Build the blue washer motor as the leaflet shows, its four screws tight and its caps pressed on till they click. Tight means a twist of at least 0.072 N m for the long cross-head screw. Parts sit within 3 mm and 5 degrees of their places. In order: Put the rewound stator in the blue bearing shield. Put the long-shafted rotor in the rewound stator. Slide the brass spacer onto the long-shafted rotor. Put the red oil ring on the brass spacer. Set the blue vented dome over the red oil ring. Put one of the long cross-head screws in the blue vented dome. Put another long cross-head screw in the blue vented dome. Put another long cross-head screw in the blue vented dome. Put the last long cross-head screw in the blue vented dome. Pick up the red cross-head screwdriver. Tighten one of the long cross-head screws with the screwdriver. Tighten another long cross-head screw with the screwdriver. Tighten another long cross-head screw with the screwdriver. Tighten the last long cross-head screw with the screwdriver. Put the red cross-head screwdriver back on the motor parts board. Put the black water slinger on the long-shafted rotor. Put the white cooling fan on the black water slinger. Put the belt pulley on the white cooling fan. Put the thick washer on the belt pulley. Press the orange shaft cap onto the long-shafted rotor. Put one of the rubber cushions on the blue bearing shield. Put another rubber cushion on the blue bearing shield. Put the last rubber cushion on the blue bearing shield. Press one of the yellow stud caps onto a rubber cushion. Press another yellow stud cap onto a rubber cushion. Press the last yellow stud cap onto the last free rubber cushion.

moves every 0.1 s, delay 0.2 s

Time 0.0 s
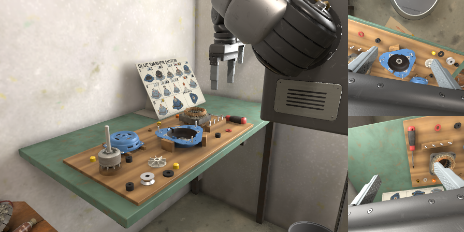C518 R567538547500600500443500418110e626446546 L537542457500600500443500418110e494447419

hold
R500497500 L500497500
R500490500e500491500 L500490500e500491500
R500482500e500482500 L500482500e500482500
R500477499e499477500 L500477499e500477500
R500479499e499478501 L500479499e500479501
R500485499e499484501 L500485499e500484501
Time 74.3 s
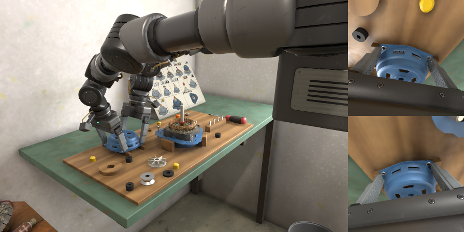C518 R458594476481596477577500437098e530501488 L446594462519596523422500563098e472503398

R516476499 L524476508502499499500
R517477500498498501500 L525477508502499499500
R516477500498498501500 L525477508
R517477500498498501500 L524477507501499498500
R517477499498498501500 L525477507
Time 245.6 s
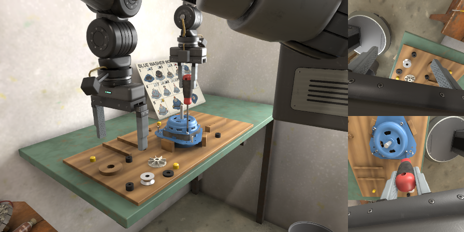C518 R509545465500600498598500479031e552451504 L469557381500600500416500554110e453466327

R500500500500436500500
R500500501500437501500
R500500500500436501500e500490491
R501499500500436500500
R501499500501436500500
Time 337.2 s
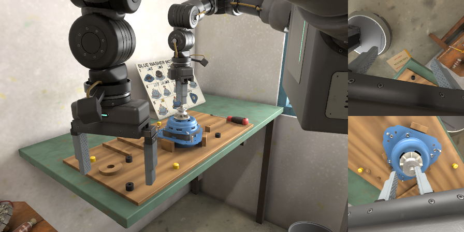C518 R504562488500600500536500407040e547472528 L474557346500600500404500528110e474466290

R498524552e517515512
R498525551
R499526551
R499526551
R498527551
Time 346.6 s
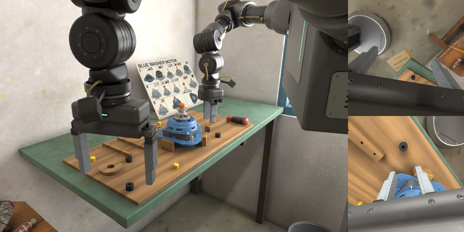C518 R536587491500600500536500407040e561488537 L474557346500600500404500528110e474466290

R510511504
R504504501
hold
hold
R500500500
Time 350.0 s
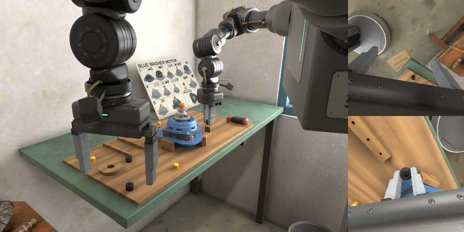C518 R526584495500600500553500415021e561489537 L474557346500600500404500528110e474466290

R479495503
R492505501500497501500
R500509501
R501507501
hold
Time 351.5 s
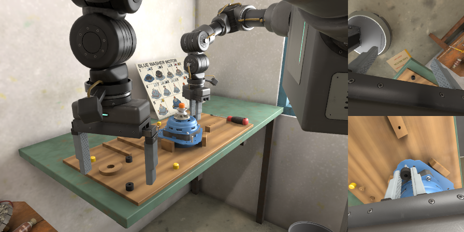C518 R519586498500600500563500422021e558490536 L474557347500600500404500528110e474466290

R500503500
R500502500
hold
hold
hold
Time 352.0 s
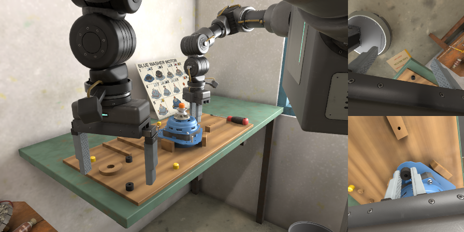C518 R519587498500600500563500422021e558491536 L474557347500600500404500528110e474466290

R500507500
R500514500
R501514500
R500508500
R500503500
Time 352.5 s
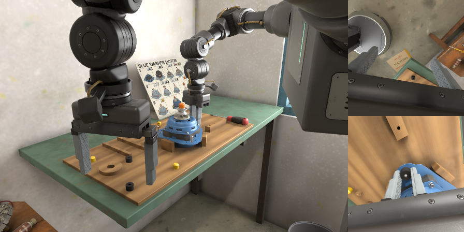C518 R519591498500600500563500422021e557493536 L474557347500600500404500528110e474466290

hold
hold
hold
R500501500500500500514
R500501500500500500508
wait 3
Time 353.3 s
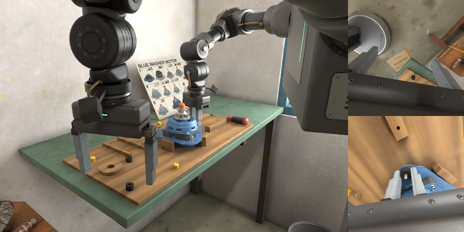C518 R519592498500600500563500422021e557493535 L474557346500600500404500528110e474466290

hold
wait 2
R500498500
R500490500
R500479499
R498467497e502479500
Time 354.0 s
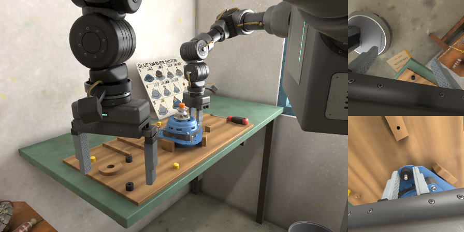C518 R519592498500600500563500422029e557493536 L474557347500600500404500528110e474466290

R495458494500499499511e497473497
R485454487500496499500e486468491
R476454479500494500500e475462483
R472458474500493500500e470462477
R470462472500493500500e470467475
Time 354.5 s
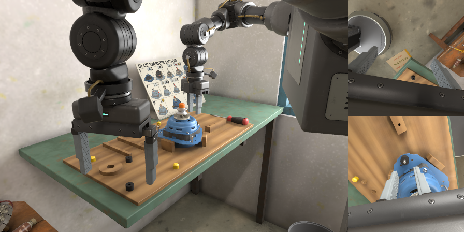C518 R514571493500600500566500425040e553479533 L474557347500600500404500528110e474466290

R466476468500491499500
R461491464500490500500
R459509462500490500500
R460521464500490500500
R462529465500490500500
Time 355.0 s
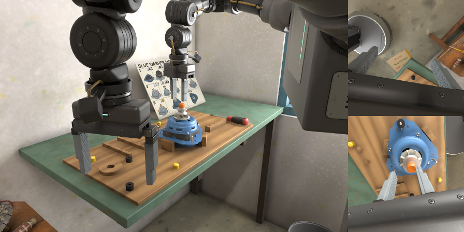C518 R498561478500600500576500435040e534470518 L474557346500600500404500528110e474466290

R463532466500491501500e462520462
R463533466500491501500e465521460
R463533467500491501500e468522458
R463534467500491501500e471528457
R464533467500491501500e475531458
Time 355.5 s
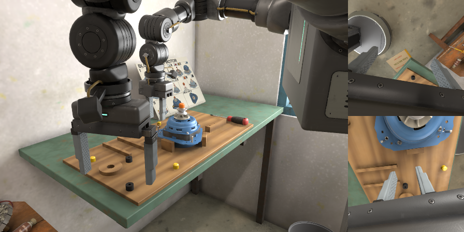C518 R477577459501600500586500450040e515481497 L474557347500600500404500528110e474466290

R467531470500491501500e479528457
R470527474500492501500
R478519481500495501500
R486513488500497501500
R493506495
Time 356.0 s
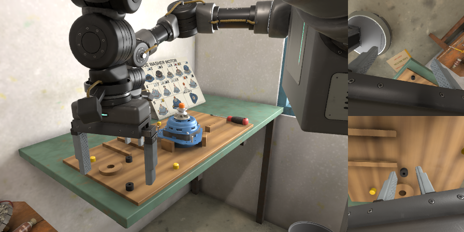C518 R461592444501600500593499462040e505493476 L474557346500600500404500528110e474466290

R498503499
hold
hold
hold
R500504501
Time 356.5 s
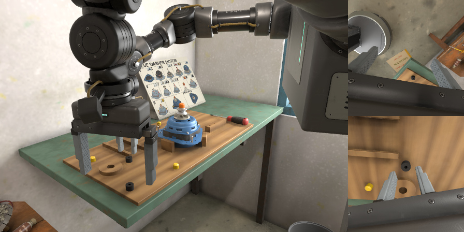C518 R460593443500600500593500463040e504495474 L474557347500600500404500528110e474466290

R501509502
R501515502
R501518502
R501516501
R500510500
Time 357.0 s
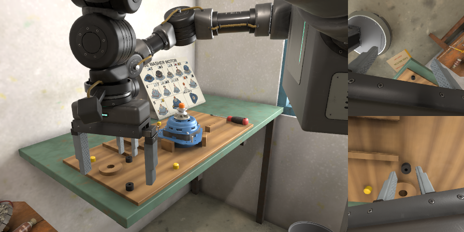C518 R460599443500600500593500463040e504499473 L474557347500600500404500528110e474466290

R500505499500499500500
hold
hold
R500500500500500500492
hold
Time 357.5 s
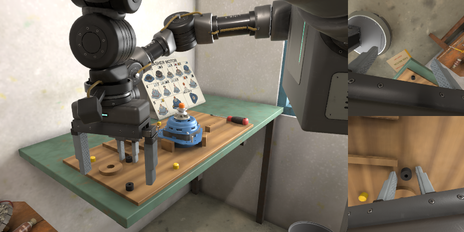C518 R460601443500600500593500464040e504501473 L474557346500600500404500528110e474466290

hold
R500499500500500500492
hold
R500500500500500500492
hold
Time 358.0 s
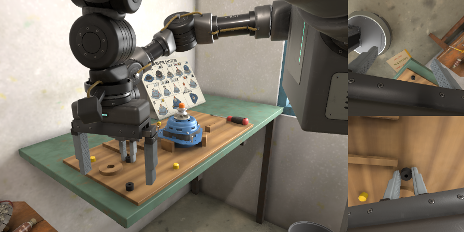C518 R460601443500600500593500464022e504501473 L474557346500600500404500528110e474466290

hold
hold
R500500500500500500492
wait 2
R501489501
R502479503500497500500
R507476511500488500500
R513481520500478500500
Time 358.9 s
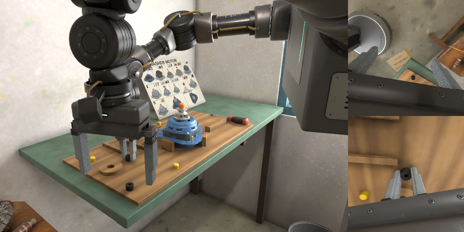C518 R460597444500600500594500465021e504498474 L474557346500600500404500528110e474466290

R517484526500471500500e510475527
R517486528500469500500e511476527
R518487528500468499500e512476526
R518487527500468499500
R518487527500468500500
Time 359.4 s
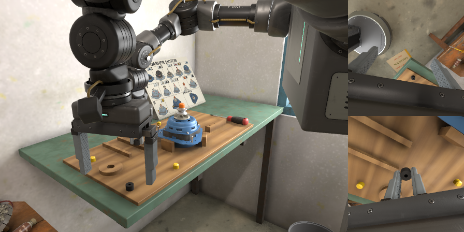C518 R469588457500600500598500518021e509486487 L474557347500600500404500528110e474466290

R518487527500468500500
R517487528500468500500e518489528
R517487527500468499500e519491528
R518489528500468499500e520494528
R517489527500468500500e520492525
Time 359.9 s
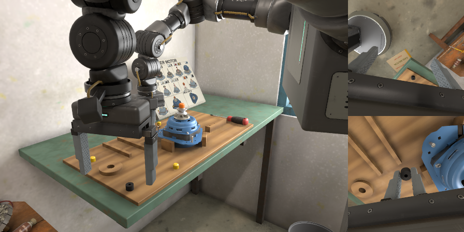C518 R477583470500600500577500564021e518478501 L474557346500600500404500528110e474466290

R517492526500469500500e521498526
R516496524500472500500e519502523
R510502516500482500500
R504506507500491500500
R501507501
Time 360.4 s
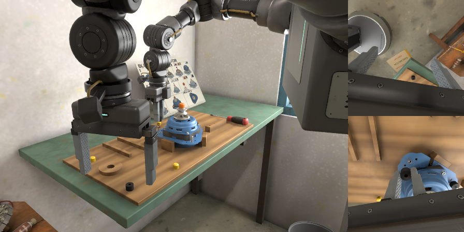C518 R484580482499600500538501592021e527477512 L474557347500600500404500528110e474466290

R500505500
hold
hold
hold
R500500500
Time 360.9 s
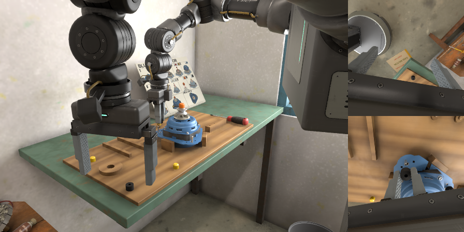C518 R485582482500600500536500593021e527479512 L474557347500600500404500528110e474466290

R499501500
R497503501
R495506503
R495508503
R496509502
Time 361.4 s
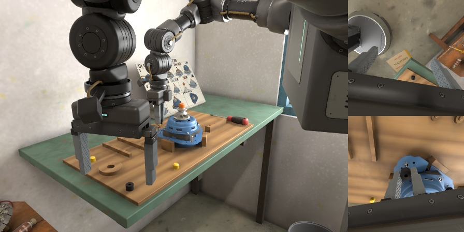C518 R483583483500600500536500593021e526480512 L474557346500600500404500528110e474466290

R498509501
R499507500
R500505500
R500503500
hold
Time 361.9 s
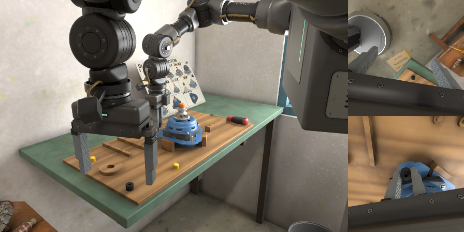C518 R482587484500600500536500593021e525482511 L474557346500600500404500528110e474466290

hold
hold
R500507500
R500514500
R501514500
R500508500
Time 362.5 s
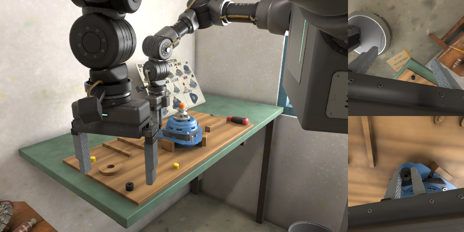C518 R482591484500600500536500593021e524485511 L474557346500600500404500528110e474466290

hold
hold
hold
hold
R500501500500500500515
R500501500500500500508
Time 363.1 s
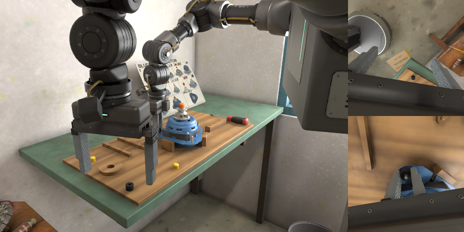C518 R482592484500600500536500593021e524486511 L474557346500600500404500528110e474466290

hold
hold
hold
hold
hold
hold
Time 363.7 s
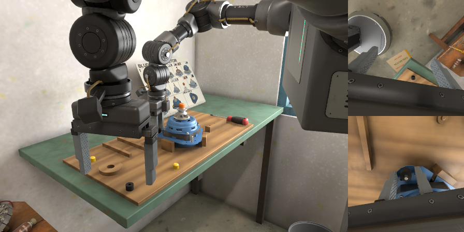C518 R482592484500600500536500593032e524486511 L474557347500600500404500528110e474466290

R500493500
R500483500
R499476491500500500511
R496477474
R492485457e482490476
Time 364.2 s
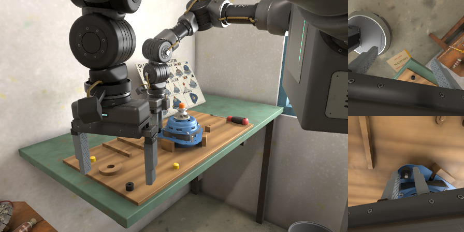C518 R482588483500600500536500593029e525483511 L474557347500600500404500528110e474466290

R489496447e475496466
R488503443
R488507442
R489509443
R490510443
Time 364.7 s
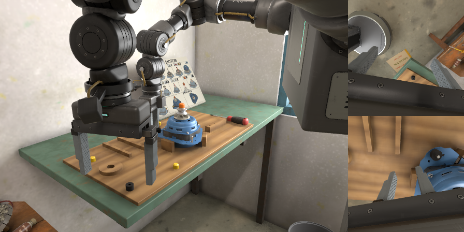C518 R477584457500600500536500593040e513482495 L474557346500600500404500528110e474466290

R489509442
R489509443
R489509442
R489510442e487511446
R489509445
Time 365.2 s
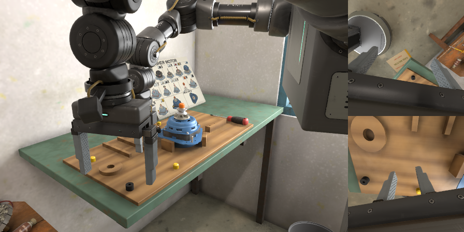C518 R471589428500600500536500593040e503489470 L474557346500600500404500528110e474466290

R490508449
R492506459
R495504472
R497503485
hold
